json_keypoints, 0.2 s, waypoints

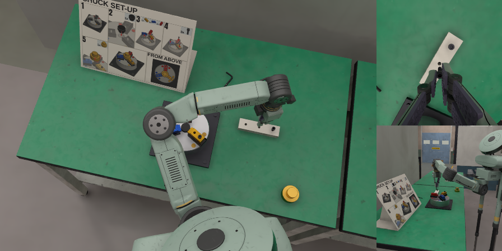R 575 -281 948, 0 0 -100, -99 -14 0, 9. Base. Camera 124 72 2256, 34 -7 -94, -16 -99 1
{"arm": {"points": [575.6, -281.0, 1068.1, 589.3, -279.2, 948.0, 561.0, -283.4, 948.1]}, "base": [0.0, 0.0, 0.000]}

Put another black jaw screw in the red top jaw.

{"arm": {"points": [575.7, -281.1, 1074.6, 585.1, -279.9, 954.5, 565.3, -282.8, 954.6]}, "base": [-0.2, 0.0, 0.000]}
